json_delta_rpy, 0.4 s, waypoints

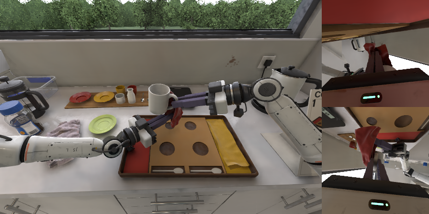R 527 -82 186, 35 85 -40, -92 38 1, 14. L 557 -65 95, 57 -82 -2, 82 57 0, 2. Base. Head -3 39. Camera 156 -5 469, 78 -4 -63, -5 -100 0

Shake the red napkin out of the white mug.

{"right": {"position": {"x": -0.5, "y": 0.1, "z": 1.5}, "rotation": {"roll": 0.9, "pitch": -0.3, "yaw": 0.0}, "grip": 0.00}, "left": {"position": {"x": 0.0, "y": 0.7, "z": -1.0}, "rotation": {"roll": 0.4, "pitch": 0.2, "yaw": -0.2}, "grip": 0.00}, "base": {"forward": 0.0, "left": 0.1, "turn_left": 0.0}}
